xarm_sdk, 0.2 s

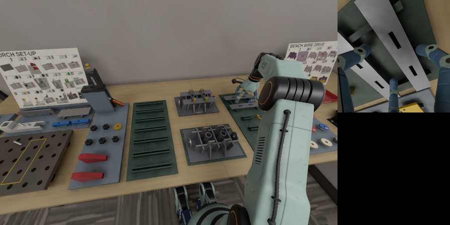R 536 -350 22, 0 -1 -100, 49 -87 1, 86, tips 0 -52 146, 44 26 146, -44 25 146. Base. Camera 60 199 536, 64 -9 -77, -14 -99 0
arm.set_servo_cartesian([535.9, -349.9, 22.1, 179.5, 0.2, 29.2])
arm.set_gripper_position(517)
arm.move_thumb(0.0, -51.9, 146.4)
arm.move_index(44.2, 25.6, 146.4)
arm.move_middle(-44.0, 25.3, 146.1)
base.move(0.0, 0.0, 0.0)

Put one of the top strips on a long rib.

arm.set_servo_cartesian([535.9, -349.6, 22.0, 179.5, 0.2, 29.3])
arm.set_gripper_position(481)
arm.move_thumb(0.0, -46.9, 146.4)
arm.move_index(40.2, 22.6, 146.4)
arm.move_middle(-39.0, 22.3, 146.1)
base.move(-0.1, -0.1, 0.0)
